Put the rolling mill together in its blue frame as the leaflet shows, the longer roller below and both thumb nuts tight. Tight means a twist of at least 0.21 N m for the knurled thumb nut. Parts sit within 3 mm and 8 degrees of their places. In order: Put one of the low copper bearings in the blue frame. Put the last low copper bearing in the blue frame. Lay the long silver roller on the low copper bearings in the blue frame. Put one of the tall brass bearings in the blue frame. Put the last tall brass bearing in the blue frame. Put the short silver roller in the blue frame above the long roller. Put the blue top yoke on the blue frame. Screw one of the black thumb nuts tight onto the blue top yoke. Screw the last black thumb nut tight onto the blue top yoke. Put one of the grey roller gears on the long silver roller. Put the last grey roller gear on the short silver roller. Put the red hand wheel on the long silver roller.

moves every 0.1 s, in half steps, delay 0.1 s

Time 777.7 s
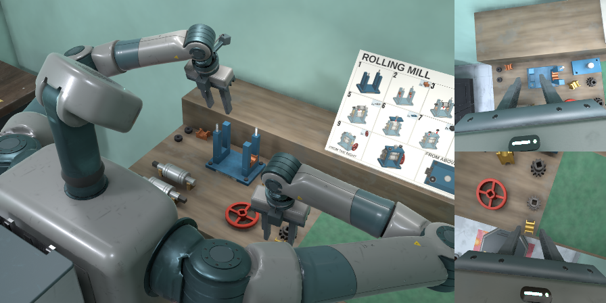C540 R539735444507598516591500458050e602675383 L500701541518593530586500449050e406663530

L448602580502494498500
L456606580504494498500
L458608580504496498497e464546492
L463606574504496498500
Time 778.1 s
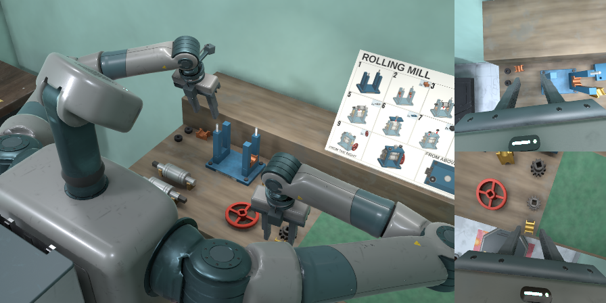C540 R539735444507598516591500458050e602675383 L491716555518593532587500451055e395671529

L467602561
L478592541
L487578521
L496556508
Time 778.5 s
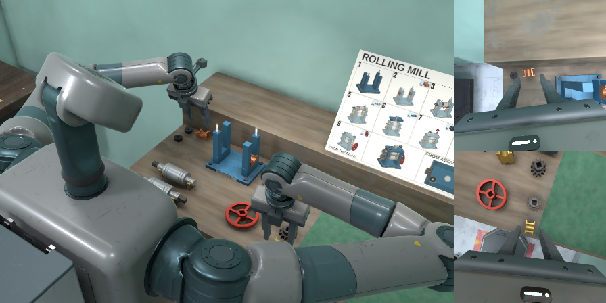C540 R539735444507598516591500458050e602675383 L485734566518593533588500453052e389678528

L498532500
hold
L498502498500498500500
hold
